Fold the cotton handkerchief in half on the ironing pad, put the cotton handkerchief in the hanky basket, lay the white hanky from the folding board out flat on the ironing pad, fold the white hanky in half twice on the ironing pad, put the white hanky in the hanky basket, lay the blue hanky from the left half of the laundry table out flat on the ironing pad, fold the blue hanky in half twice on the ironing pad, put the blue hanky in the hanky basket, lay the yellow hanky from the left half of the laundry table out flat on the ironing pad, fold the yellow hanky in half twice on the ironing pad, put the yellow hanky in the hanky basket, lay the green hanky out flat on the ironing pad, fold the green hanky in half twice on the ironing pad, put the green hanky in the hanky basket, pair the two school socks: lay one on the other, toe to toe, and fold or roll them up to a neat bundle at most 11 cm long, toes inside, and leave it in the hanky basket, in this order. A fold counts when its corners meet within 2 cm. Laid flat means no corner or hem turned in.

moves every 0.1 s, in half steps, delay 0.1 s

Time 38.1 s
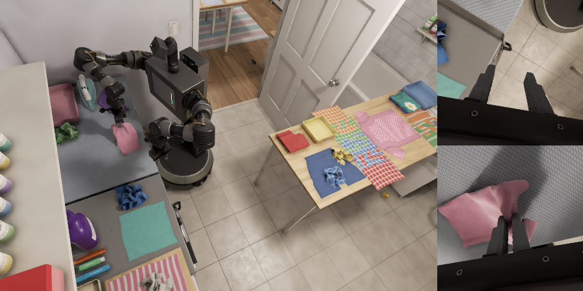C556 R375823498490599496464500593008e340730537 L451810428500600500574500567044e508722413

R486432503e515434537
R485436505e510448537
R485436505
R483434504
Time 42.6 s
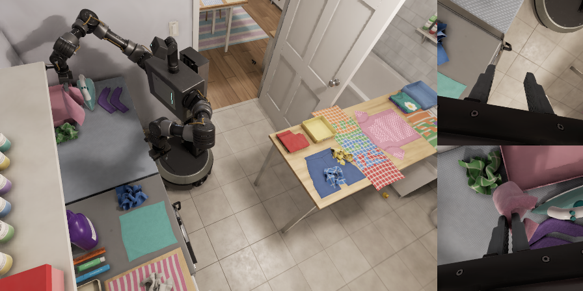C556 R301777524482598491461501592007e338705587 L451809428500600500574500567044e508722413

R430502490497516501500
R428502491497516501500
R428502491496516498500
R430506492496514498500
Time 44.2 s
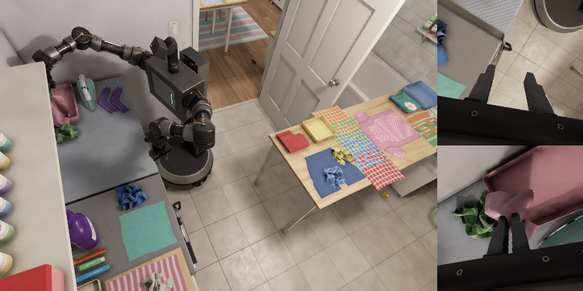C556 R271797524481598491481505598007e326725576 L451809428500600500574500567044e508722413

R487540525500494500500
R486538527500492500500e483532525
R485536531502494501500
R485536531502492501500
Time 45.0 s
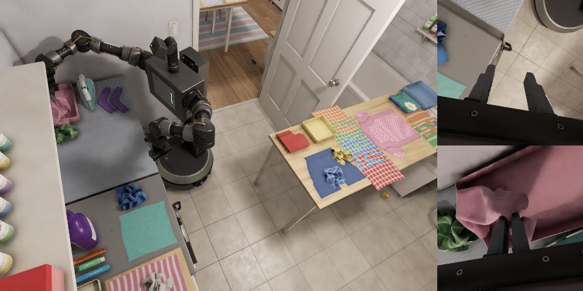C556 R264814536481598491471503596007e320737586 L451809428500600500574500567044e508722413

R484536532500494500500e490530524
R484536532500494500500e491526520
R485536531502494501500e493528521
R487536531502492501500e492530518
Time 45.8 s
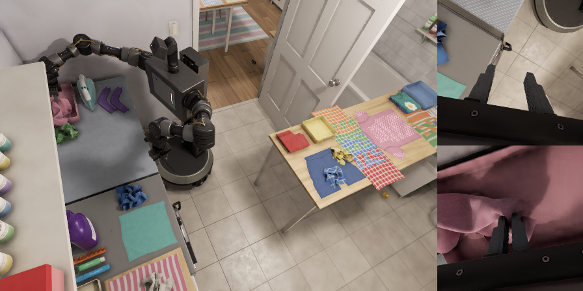C556 R259828549481598491463501593007e318747593 L451809428500600500574500567044e508722413

R486536533500494500500
R485534531
R486534529501496503500
R488534529e497530516
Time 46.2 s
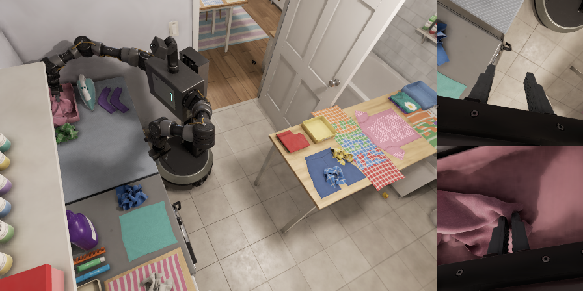C556 R255837556482598491459501591007e317754597 L451809428500600500574500567044e508722413

R488532528
R489532526
R490524518
R495516513
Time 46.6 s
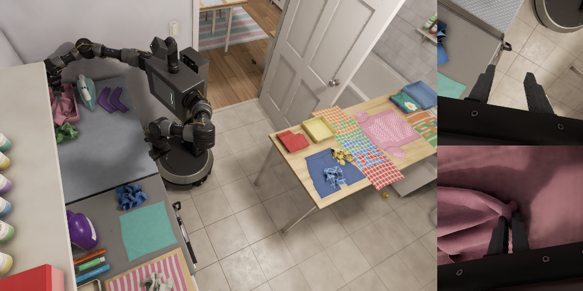C556 R253843561481598491458500591007e317758598 L451809428500600500574500567044e508722413

R497506507
hold
R500500500
hold
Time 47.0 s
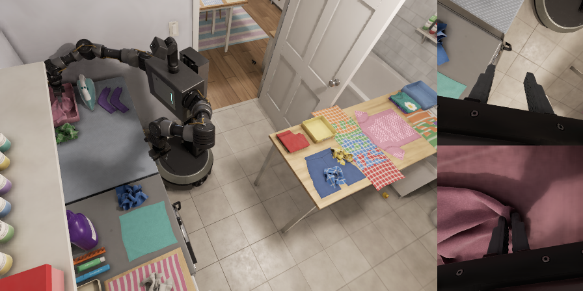C556 R252845562481598491458500591007e316759599 L451809428500600500574500567044e508722413

hold
hold
hold
hold
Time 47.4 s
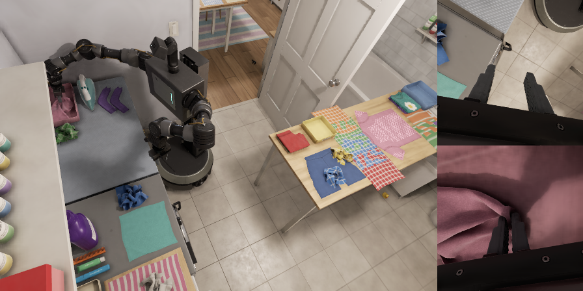C556 R252845562481598491458500591007e316759599 L451809428500600500574500567044e508722413

R503488493
R506476485
R510460476
R516452472
R516448468
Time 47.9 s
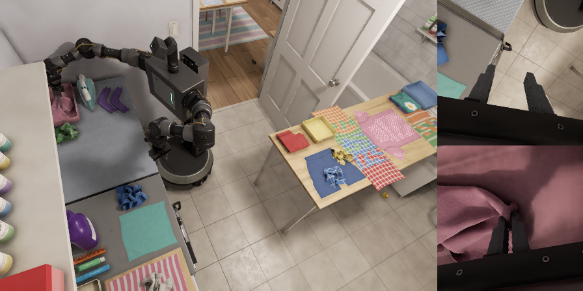C556 R254839559481598491458500591007e317755598 L451809428500600500574500567044e508722413

R515450469
R515450469
R515450469
R516450468
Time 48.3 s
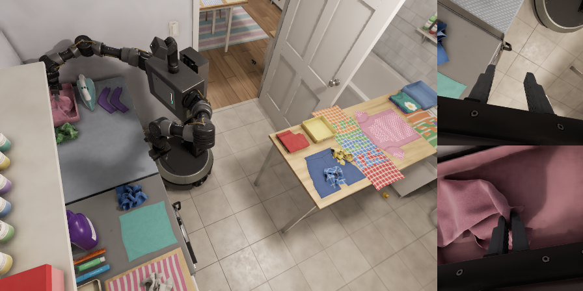C556 R256830553481598491458500591007e317751597 L451809428500600500574500567044e508722413

R517450466
R517452464
R517454464501500498500
R517454464
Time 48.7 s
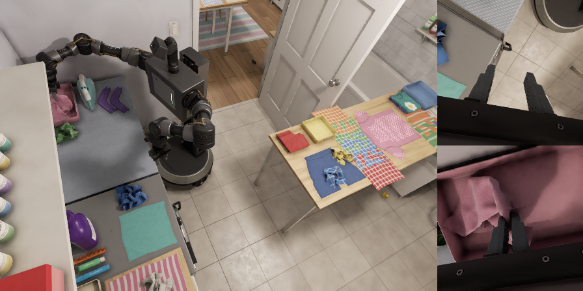C556 R260819545481598491458500591007e318744591 L451809428500600500574500567044e508722413

R518454462e511464474
R520456463e514456473
R519454465e512464471
R518452462e513468469
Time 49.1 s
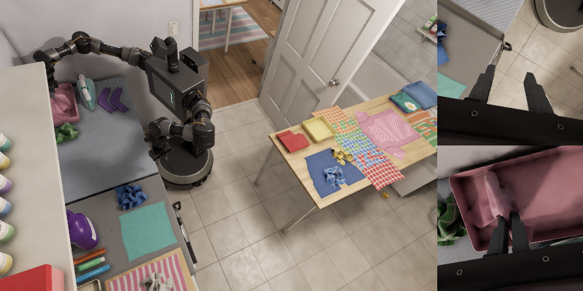C556 R264809538481598491458500591007e321737586 L451809428500600500574500567044e508722413

R516454461e516464468
R517454464e516464468
R517454466e516470468
R514454471e515474469
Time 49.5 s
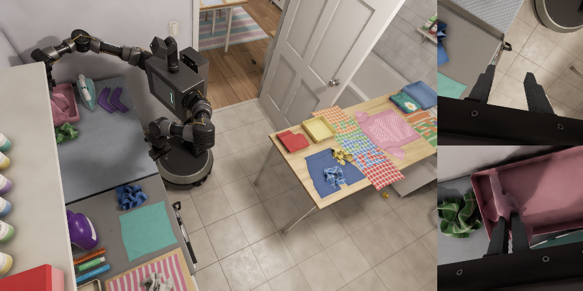C556 R267801531481598491458500591007e323731581 L451809428500600500574500567044e508722413

R512456477e517472475
R508466486e517474481
R505476489e514480487
hold
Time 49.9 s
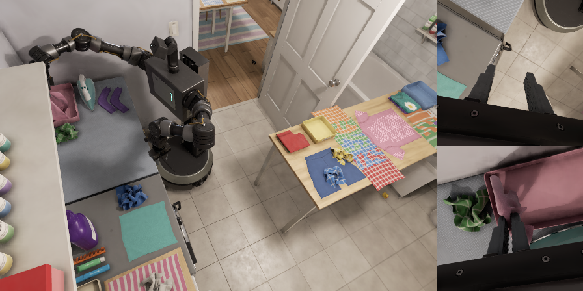C556 R269792526481598491458500591007e327725574 L451810428500600500574500567044e508722413

R501496498
hold
hold
hold
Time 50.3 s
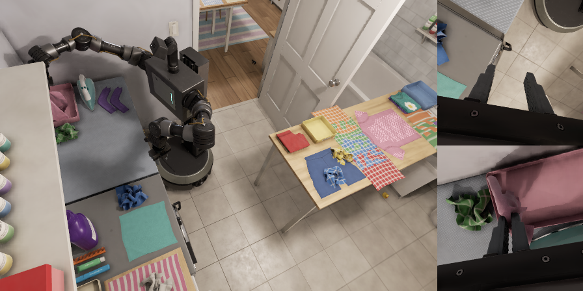C556 R270791525481598491458500591007e327724574 L451809428500600500574500567044e508722413

hold
hold
hold
hold
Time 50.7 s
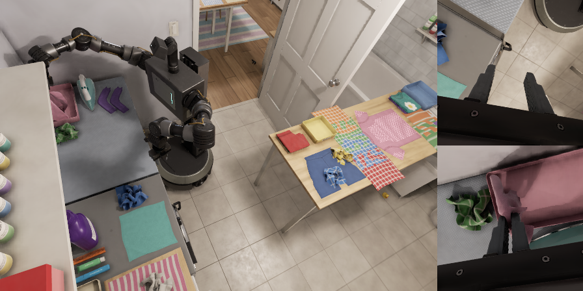C556 R270791525481598491458500591007e327724574 L451809428500600500574500567044e508722413

hold
hold
hold
hold
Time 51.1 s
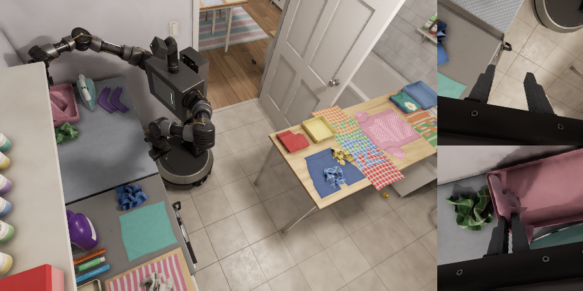C556 R270791525481598491458500591007e327724574 L451809428500600500574500567044e508722413

hold
hold
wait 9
R502484501
R504468500
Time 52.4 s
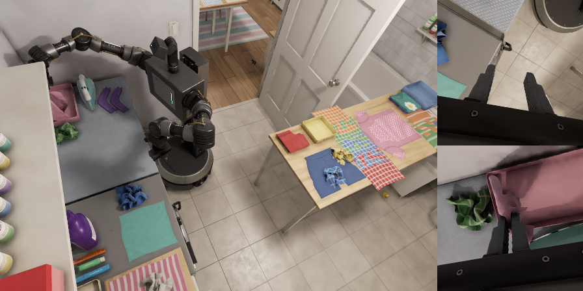C556 R270791525481598491458500591007e327724574 L451809428500600500574500567044e508722413

R507450499
R510440498e527462483
R512432498e530456480
R513434499e529462482
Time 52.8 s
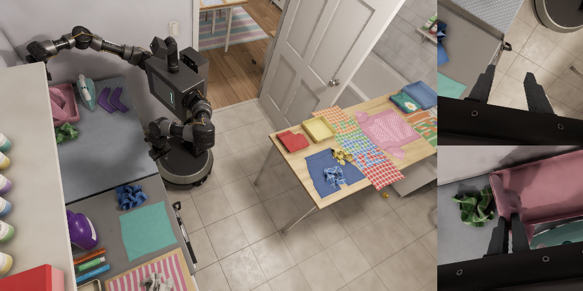C556 R271782525481598491458500591007e330719572 L451809428500600500574500567044e508722413

R524442499e529460497
R538454503e525460519
R553472507e519464543
R562484507e516466555
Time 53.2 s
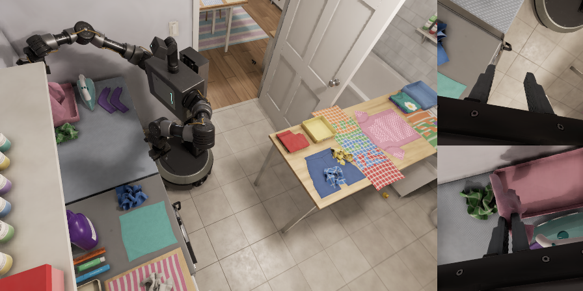C556 R276770525481598491458500591007e336711571 L451810428500600500574500567044e508722413

R567494506e513472556
R568494505
R567496506
R566496504e517478537
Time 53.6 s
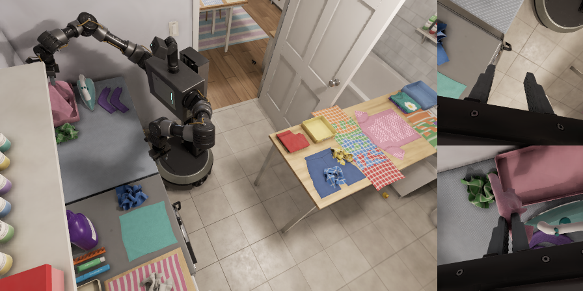C556 R289768526481598491458500591007e338705582 L451809428500600500574500567044e508722413

R566498502e520476530
R567498500
R568500494501500498500
R566502489
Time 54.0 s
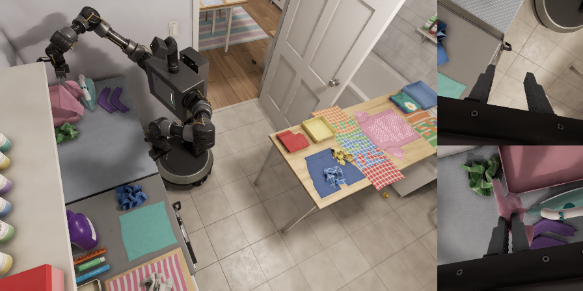C556 R303767526481598491458500591007e342701589 L451809428500600500574500567044e508722413

R565504484502502496500
R563504483
R564504482502500496500e515486491
R566504482502500496500e526476489
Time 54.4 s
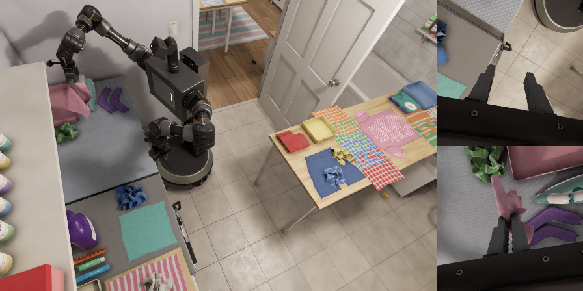C556 R316768523482598492459500591007e343699589 L451809428500600500574500567044e508722413

R566504482502500496500e524478489
R566504482502502496500e516484487
R560502482500502496500e511490485
R552504485
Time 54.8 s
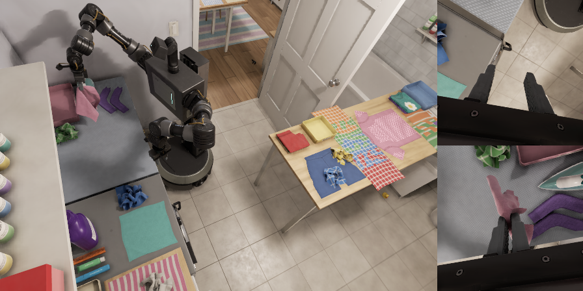C556 R330769519484598493459500591007e347695586 L451809428500600500574500567044e508722413

R540504488502500496500
R527502492
hold
R504500500
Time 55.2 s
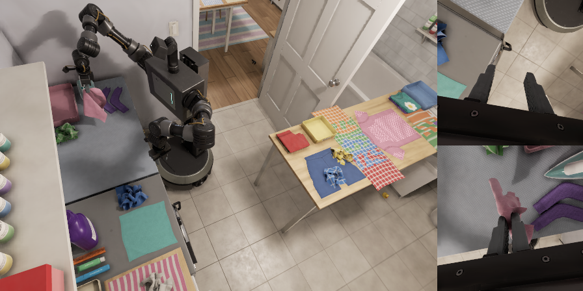C556 R338769517486599494460500592007e349694584 L451809428500600500574500567044e508722413

hold
hold
hold
hold
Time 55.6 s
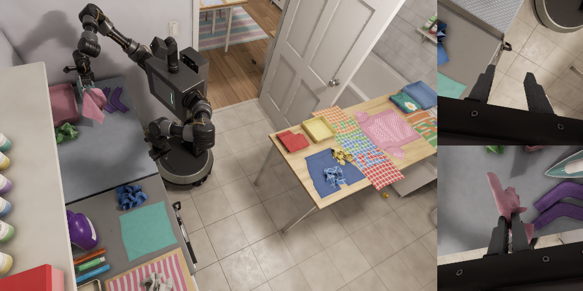C556 R339770517486599494460500592007e349694584 L451809428500600500574500567044e508722413

hold
hold
hold
hold
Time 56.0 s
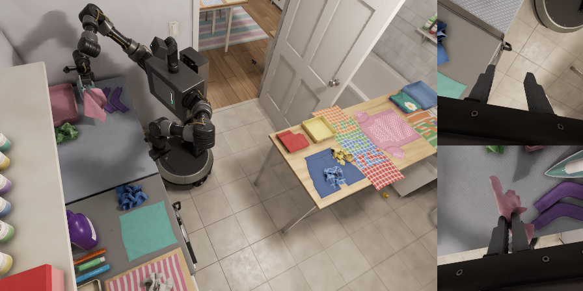C556 R339770517486599494460500592007e349694584 L451809428500600500574500567044e508722413

hold
hold
hold
hold
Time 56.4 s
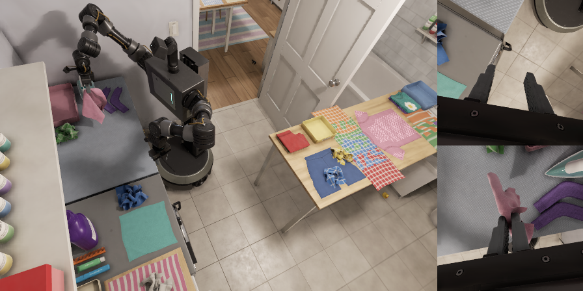C556 R339770517486599494460500592007e349694584 L451809428500600500574500567044e508722413

hold
hold
hold
hold
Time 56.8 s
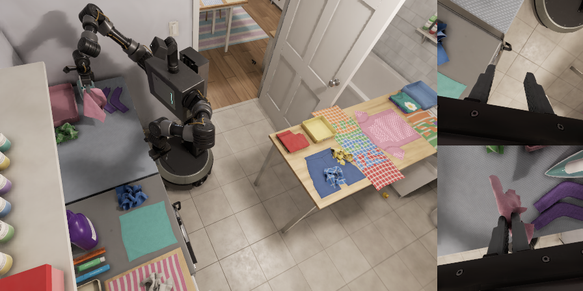C556 R339770517486599494460500592007e349694584 L451809428500600500574500567044e508722413

hold
hold
hold
hold
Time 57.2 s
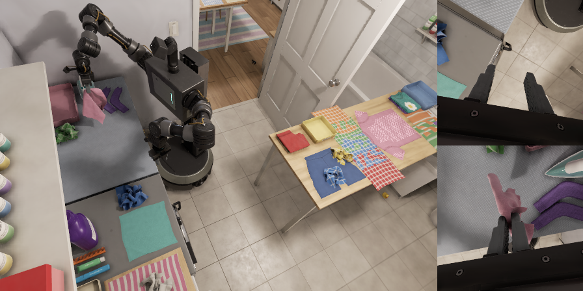C556 R339770517486599494460500592007e349694584 L451809428500600500574500567044e508722413

hold
hold
hold
hold
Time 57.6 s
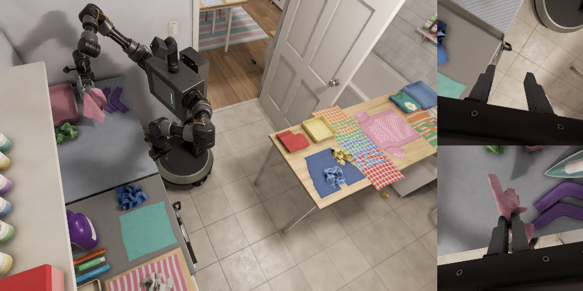C556 R339770517486599494460500592007e349694584 L451809428500600500574500567044e508722413

hold
hold
hold
hold
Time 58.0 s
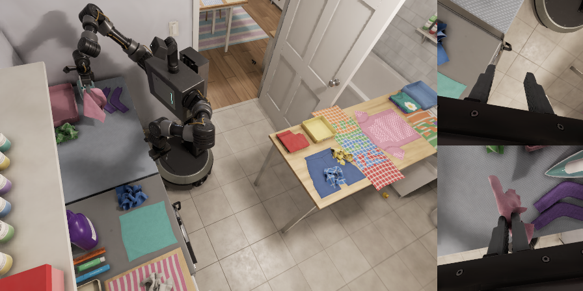C556 R339770517486599494460500592007e349694584 L451809428500600500574500567044e508722413

hold
hold
hold
hold
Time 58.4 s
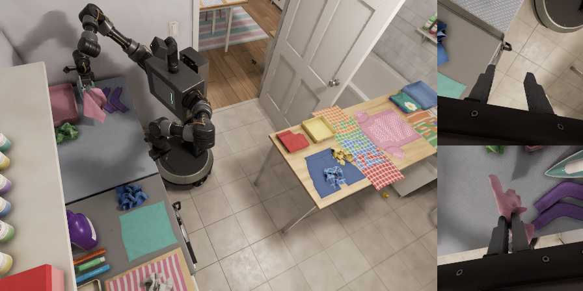C556 R339770517486599494460500592007e349694584 L451809428500600500574500567044e508722413

hold
hold
hold
hold
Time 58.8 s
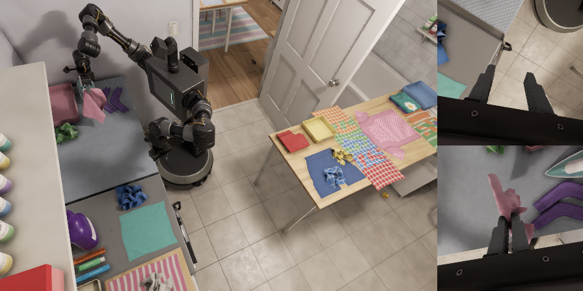C556 R339770517486599494460500592007e349694584 L451809428500600500574500567044e508722413

hold
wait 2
R503496497500496500500 L485500509505502504500
R508494492499490502500 L471502518510502507500
R512490488501484503500 L457502525517504511500
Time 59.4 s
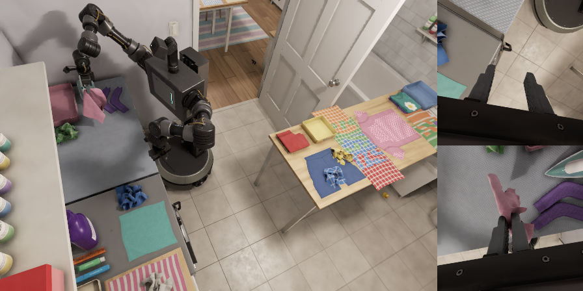C556 R339769516486599494458500591007e349694583 L449809429498600502575500567044e507723412

R514488487504480502500 L446504531521506513500
R517486485504478502500 L440502533522506516500
R517486485501478503500 L440502535522504516500
R517486485501478503500 L439502537522504516500e482520490
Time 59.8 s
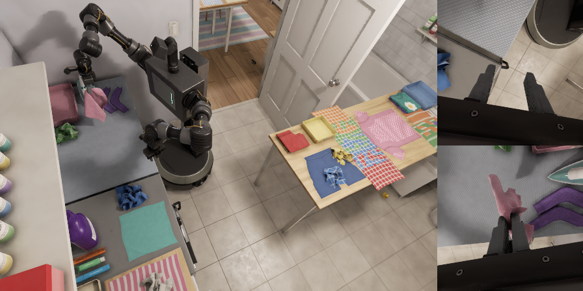C556 R342767513485599493446498584007e352692581 L438810435490598516577497564044e504727410

R516486487502478501500 L439502537523506516500e480520491
R514488487502478501500 L441502536523506516500
R515488485502478501500 L441502536523506516500
R515488485503478503500 L442502534522506516500
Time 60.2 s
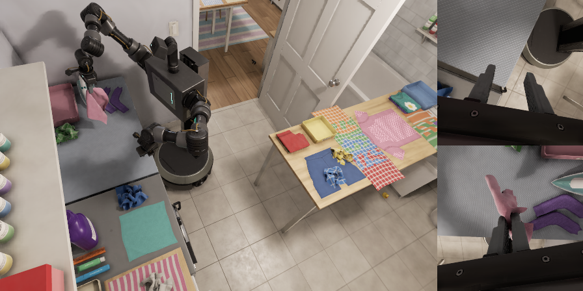C556 R345764511485599492435496576007e354690580 L427810442482593530580496560044e500730409

R517486485503478503500 L440500535522504516500
R517486485501478503500 L441502536523504516500
R517488485502478501500 L442504539523504516500
R517490485504480502500 L446504540522504516500
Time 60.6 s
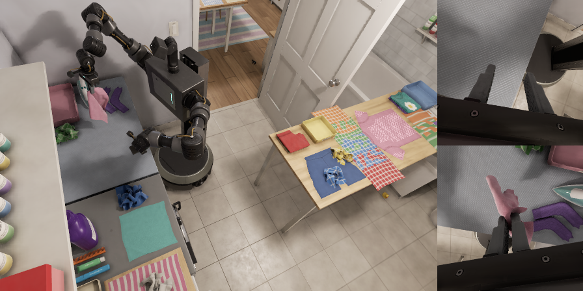C556 R348762508485598491424494564007e357689577 L415811450474585546582495557044e495737406

R517492485503480503500e523488488 L448506541522504516500e475536492
R517494485503478503500 L449506539523502518500
R516494487503478503500 L450508542523502518500
R517492485503478503500 L450508542521502517500
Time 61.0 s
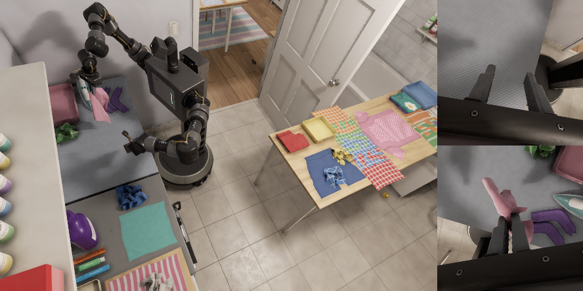C556 R352760504484598491415491552007e361687575 L404812458466573559584495554044e489745405

R517494485503478503500 L448508541522502516500
R517494485501478503500 L448508541523502516500
R515494485501480503500 L450508542523502518500
R514494487503480503500 L452508541521500517500e471548503
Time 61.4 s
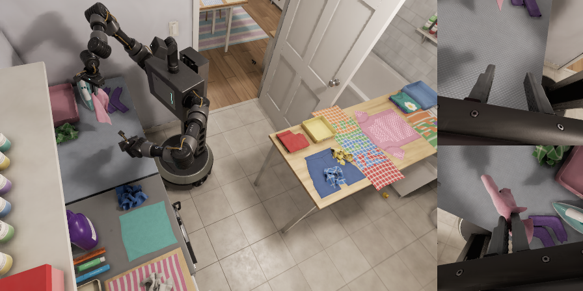C556 R355759501483598491408488537007e363685572 L393814467460559570586497551044e483757404

R517494485503478503500 L451506540522500516500e465548505
R516494487503480503500 L454506537520502515500
R514496488503482503500 L460506533518502514500
R510496491501486503500 L470504524515500511500
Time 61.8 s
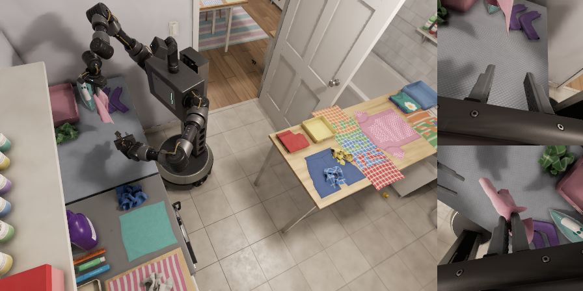C556 R359757498482598490404485521007e367684569 L382815476455541579587499550044e474769406

R507498494500492500500 L480502517510500508500
R505498498500496500500
hold
hold
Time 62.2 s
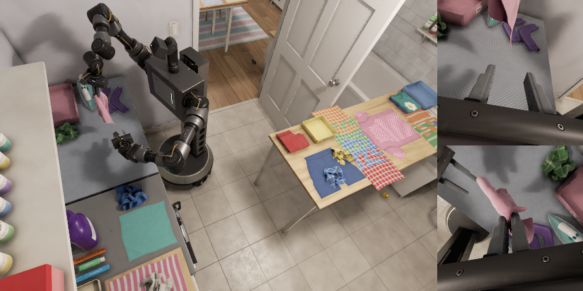C556 R360757497482598489403484515007e368684569 L379816479454534582587500549044e473773406

hold
hold
hold
hold
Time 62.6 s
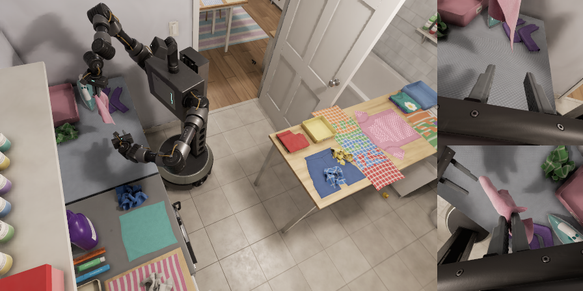C556 R360757497482598489403484515007e368684569 L379816479453535581587500550044e473773406

hold
hold
hold
hold
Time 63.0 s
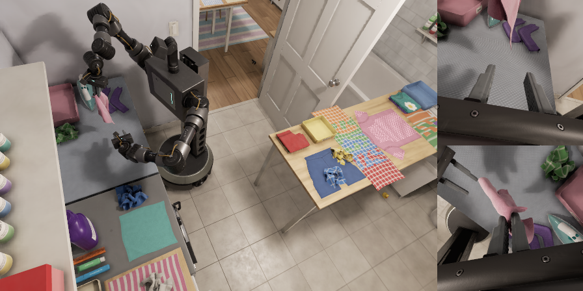C556 R360757497482598489403484516007e368684569 L379816479453535581587500550044e473773406

hold
hold
hold
hold
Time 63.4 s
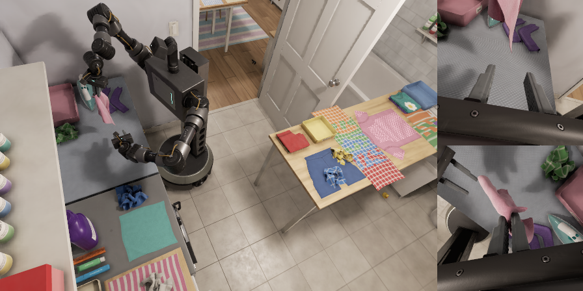C556 R360757497482598489403484516007e368684569 L379816479453535581587500550044e473773406

hold
hold
hold
hold
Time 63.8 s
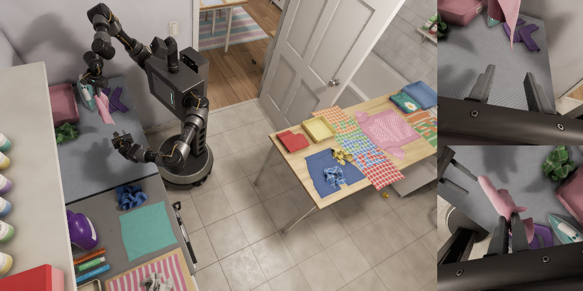C556 R360757497482598489403484516007e368684569 L379816479453535581587500550044e473773406

hold
hold
hold
hold
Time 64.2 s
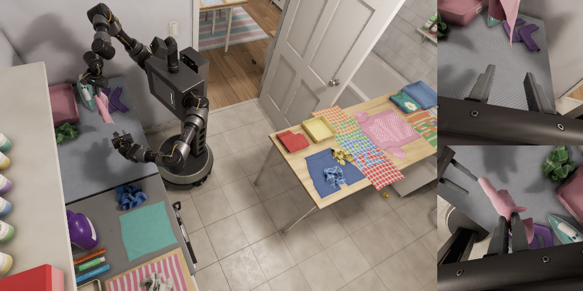C556 R360757497482598489403484516007e368684569 L379816479453535581587500550044e473773406

hold
hold
hold
hold
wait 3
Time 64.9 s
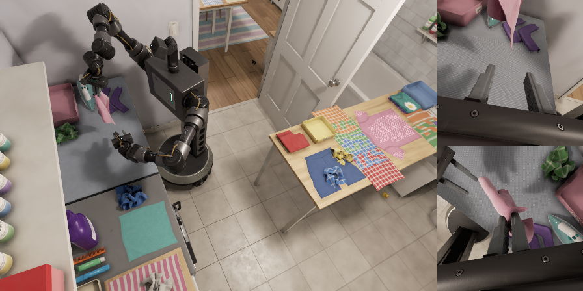C556 R360757497482598489403484516007e368684569 L379816479453535581587500550044e473773406

hold
hold
hold
hold
